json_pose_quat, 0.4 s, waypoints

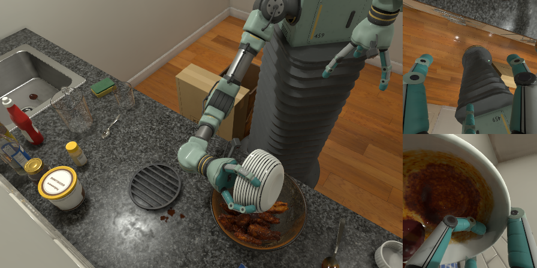R 644 -400 259, 73 61 31, 48 -77 42, 50, tips 0 21 117, 32 20 147, -33 24 147. L 378 -70 370, 0 0 -100, 0 -100 0, 142, tips 0 82 147, 71 -41 147, -71 -41 147. Camera 954 -560 885, -63 6 -77, 13 99 -3
{"right": {"position": [0.644, -0.400, 0.259], "rotation": [0.099, -0.494, -0.321, -0.802], "gripper": 0.050, "thumb": [0.000, 0.021, 0.117], "index": [0.032, 0.020, 0.147], "middle": [-0.033, 0.024, 0.147]}, "left": {"position": [0.378, -0.070, 0.370], "rotation": [0.001, -1.000, 0.000, 0.001], "gripper": 0.142, "thumb": [0.000, 0.082, 0.147], "index": [0.071, -0.041, 0.147], "middle": [-0.071, -0.041, 0.147]}}

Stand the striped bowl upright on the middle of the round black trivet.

{"right": {"position": [0.646, -0.398, 0.258], "rotation": [0.097, -0.503, -0.325, -0.795], "gripper": 0.035, "thumb": [0.000, 0.027, 0.111], "index": [0.022, 0.010, 0.144], "middle": [-0.027, 0.013, 0.146]}, "left": {"position": [0.377, -0.070, 0.371], "rotation": [0.000, -1.000, 0.000, 0.001]}}
